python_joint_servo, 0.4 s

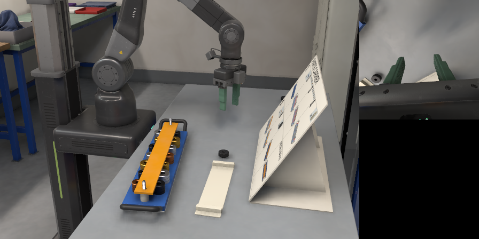R joints -5 27 102 -1 52 35, 464 -32 98, 0 -1 -100, 49 87 -1, 54. Torso joints 416. Base. Camera 629 -1321 584, -23 89 -38, 97 24 -1
arm.servo_j([-0.088, 0.463, 1.774, -0.010, 0.908, 0.605])
arm.gripper.move(0.054)
torso.move(0.416)
base.move(0.000, 0.000, 0.000)

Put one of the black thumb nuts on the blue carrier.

arm.servo_j([-0.274, 0.556, 1.622, 0.001, 0.967, 0.484])
